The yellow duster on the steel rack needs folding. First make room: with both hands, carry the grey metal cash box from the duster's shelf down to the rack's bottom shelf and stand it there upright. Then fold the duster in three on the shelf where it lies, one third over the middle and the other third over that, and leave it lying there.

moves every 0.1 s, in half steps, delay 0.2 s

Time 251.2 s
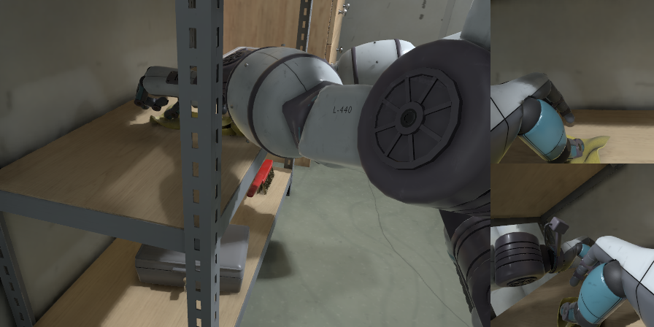C527 R499568434468540414410460515018t521531653i523585655m509554593e641524451 L453571447462575555591540507018t522468653i523415654m509446593e543527315

R485504486501498498500 L500504500
R486504487501498498500
R491502491501498498500 Lt497504500
R495500496
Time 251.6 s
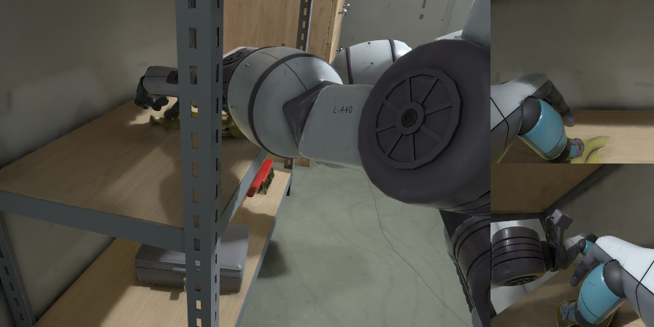C527 R496569431470541414409461513018t521531653i523585655m509554593e638524452 L453571447462575555591540507017t522468653i523415654m509446593e543527315

L498502499
R498500499
L500504500
hold
Rt500503500i500498500 Lt497504500
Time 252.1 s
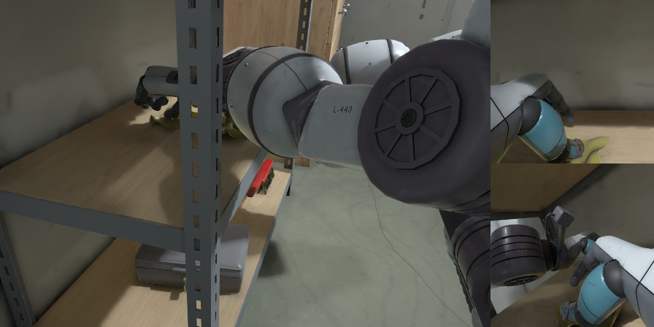C527 R495569430471542414409461512018t521531653i523585655m509554593e637524452 L453571447462575555591541507018t521469653i523415654m509446593e543527315

R502502501501500498500i500497500
R502504501501498494500t501507499i501493499m500500498
R504506502502498492500t500503500i500497500m500500501 Lt497504501
R504506502503498490500t500504500i500496500
R506508501503498488500i500497500e505484531
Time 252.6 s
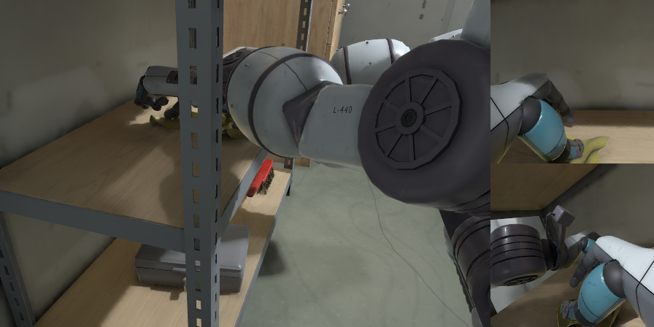C527 R495570430473543414408464511011t522536653i523581654m509554592e637524454 L453571447462575555591541507018t521469653i523415654m509446593e543527315

R505506503503498490500t500503500i501495500e505486531
R506504501501498494500t500504500i501496500
R505504498i500496500
R505502498501500498500t499504500i500496500 L498504499
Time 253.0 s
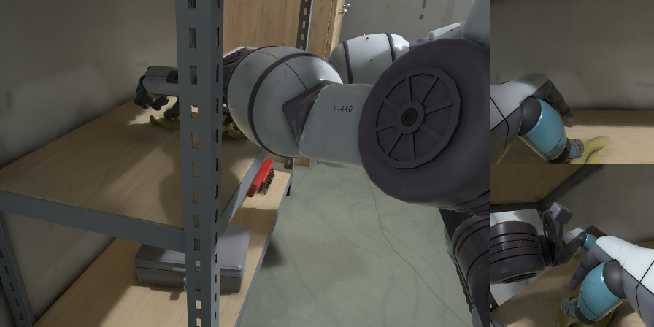C527 R497571430477546414405470509006t522539653i524576655m509554593e638521459 L453571447462575555591541507018t521469653i523415654m509446593e543527315

R505504498t499504500i500496500
R505504498t500504500i501496500 Lt498505500
R505504498t500504500i500496500 L500504500
Rt500504500i500496500
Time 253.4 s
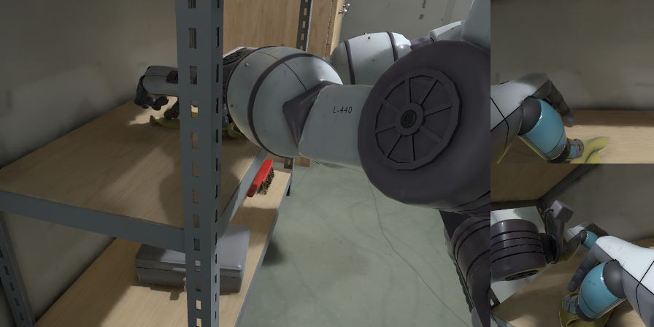C527 R498572430478547414405471509000t521543653i524572655m509554593e639521459 L453571447462575555591541507018t521469654i523415654m509446593e543527315

R503500499t500504500i501496500
Rt500504500i501495500
Rt500505500i501495500
Rt500506500i501493499
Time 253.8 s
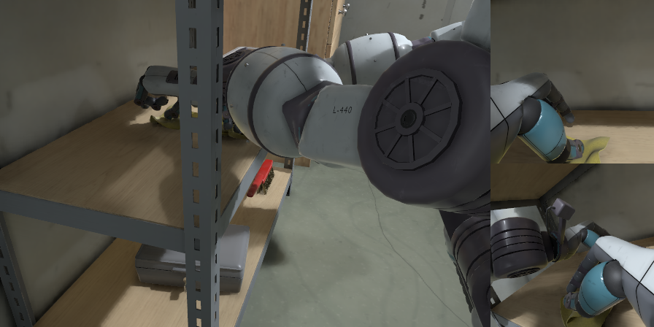C527 R499572430478547414405471509000t522547653i525568655m509554593e639521459 L453571447462575555591541507019t521470653i523415654m509446593e543527315

Rt500504499i500496499
Rt500509497i501490497m500500498
Rt501515495i502484495m500499496
Rt502519493i504480493 Lt498503501
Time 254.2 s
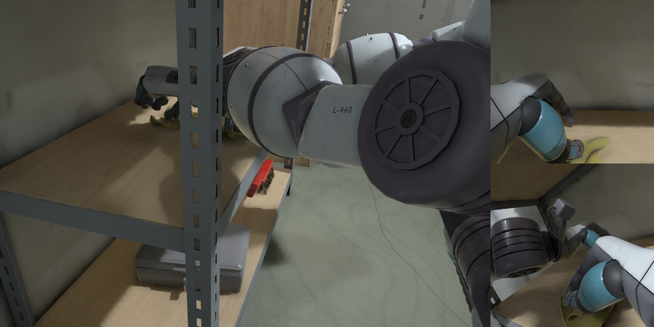C527 R499572429478547414405471509000t521547655i525568656m509554593e639521459 L453571447462575555591541507019t521470653i523415654m509446593e543527315

Rm500500496
Ri503481493m500500496
Rm500500496
Rm500500496
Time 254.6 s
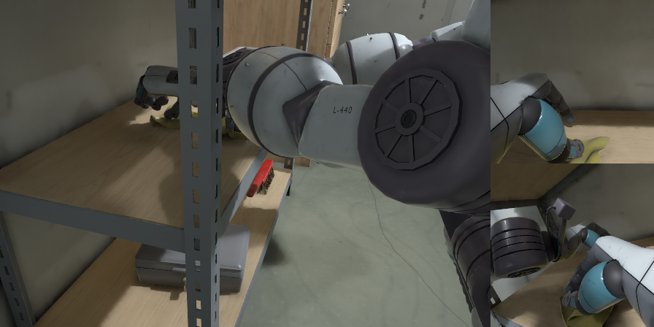C527 R499572429478547414405471509000t523547654i527567656m509554588e639521459 L453571447462575555591541507019t521469654i523415654m509446593e543527315

R502500501t501519494m500500496
R504496502m500500496
R506492501m500500496 Lt498504500
R509488500m500501497
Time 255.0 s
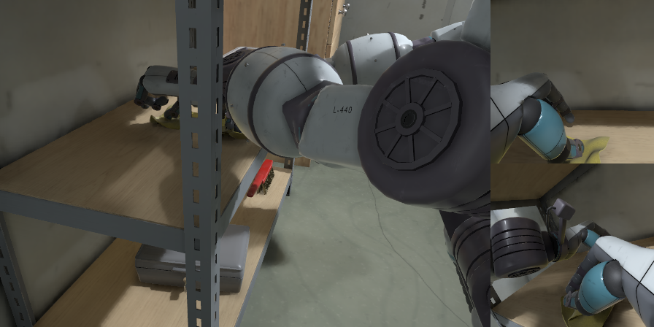C527 R499572430478547414405471509000t521547654i525567656m509554583e640521459 L453571447462575555591541507018t521469654i523415654m509446593e543527315

R512486499
R512484499m500502498
R509488500
R506490501
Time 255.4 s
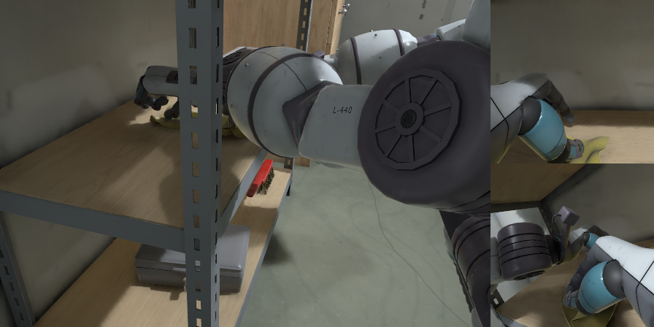C527 R501569430478547415405471509000t521547654i525567656m509555580e642520460 L453571447462575555591541507019t521469653i523415654m509446593e543527315

hold
hold
hold
hold
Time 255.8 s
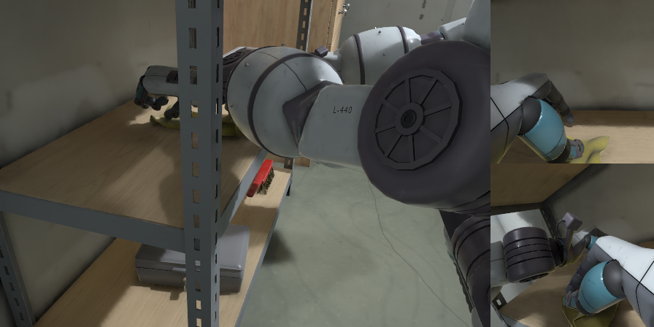C527 R502567430478547415405471509000t521547654i525567656m509556578e644519461 L453571447462575555591541507019t521469653i523415654m509446593e543527315

hold
Lt499503500
R503500499497502501500
R504500497494504499500
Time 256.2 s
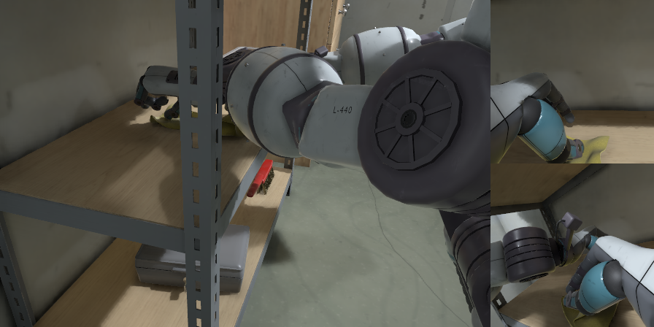C527 R502568430478547414405471509000t521547654i525567656m509556578e644519460 L453571447462575555591541507019t521469653i523415654m509446593e543527315

R507498495490506497500
R507496495487506498500
R508496493487508500500
R508496493487508500500
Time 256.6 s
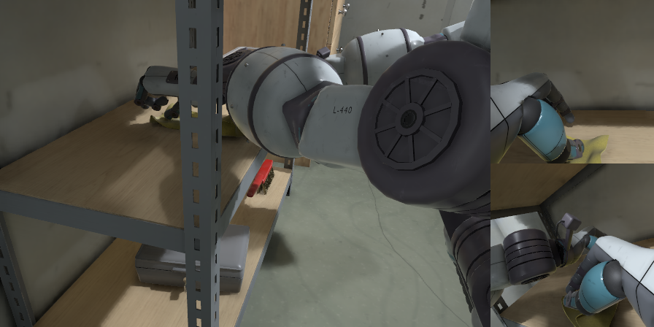C527 R503567429475543413405472513000t521547654i525567656m509556578e645519459 L453571447462575555591541507019t522469653i523415654m509446593e543527315

R510498494486508498500
R508498493486508498500 Lt498503501
R508496493485508499500
R508496493487508498500
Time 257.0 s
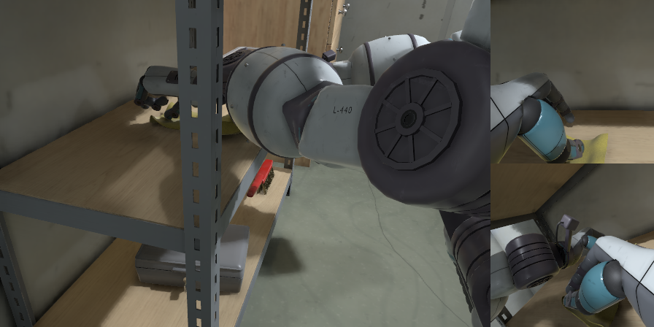C527 R505566427471534411406475521000t521547654i525567656m509556578e648521453 L453571447462575555591541507019t521469653i523415654m509446593e543527315

R507498495489506499500
R504498497494504499500
hold
L498504499
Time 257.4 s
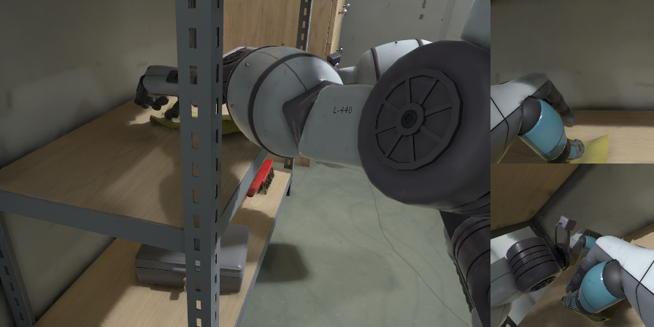C527 R506565426466527410407478528000t521548654i525567656m509556578e651522448 L453571447463575555591540507019t521470654i523415654m509446593e543527315

hold
L500502500
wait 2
Lt499501500
R502502501502500501500
R505506504504502500500
R506510510508502502500
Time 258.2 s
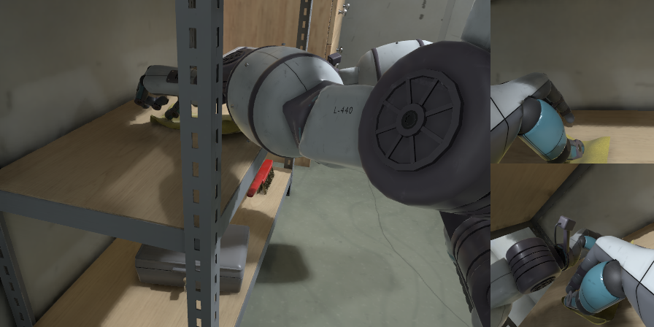C527 R506565426466527410407478528000t520548654i525567656m509556578e651522448 L453571447463575555591540507020t521470654i523415654m509446593e543527315

R507512512513502502500
R506514512517504502500 Lt499501500
R506514510519506502500e516492503
R507516508521506501500e519492502
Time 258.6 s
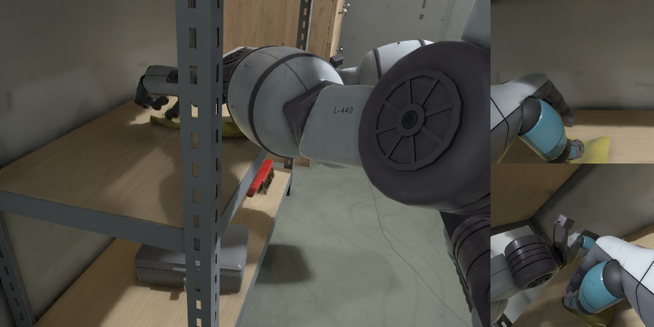C527 R507567428465531412407475528000t520548654i525567656m509556578e653522448 L453571447463575555591540507019t521470654i523415654m509446593e543527315

R507516508521506501500e518492500 Lt499500499
R505512507517506502500e513496495
R505508504513504502500e511496496 L497504501
Re505498498
